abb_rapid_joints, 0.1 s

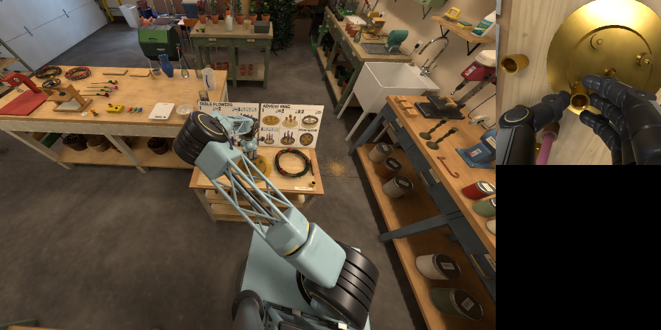R joints -66 68 -51 94 66 53 140, 662 375 84, 0 0 -100, -89 -46 0, 23, tips 0 -22 176, 30 13 175, 0 25 179, -30 13 175. Torso joints 705. Camera 10 220 965, 55 13 -83, 23 -97 0
MoveAbsJ [-65.7,68.0,-51.3,94.4,65.8,52.7,140.1], vmax, fine, tool0;
g_MoveTo 23.4;
Set_thumb [0.0,-22.1,175.6];
Set_index [30.3,13.1,175.3];
Set_middle [0.0,24.6,179.0];
Set_ring [-30.3,13.3,175.3];
Set_torso [705.3];

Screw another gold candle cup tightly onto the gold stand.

MoveAbsJ [-68.8,72.1,-57.4,94.7,71.9,57.7,158.3], vmax, fine, tool0;
g_MoveTo 8.4;
Set_thumb [0.0,-9.3,170.8];
Set_index [30.3,13.2,175.2];
Set_middle [0.0,8.8,173.9];
Set_ring [-30.3,13.4,175.2];
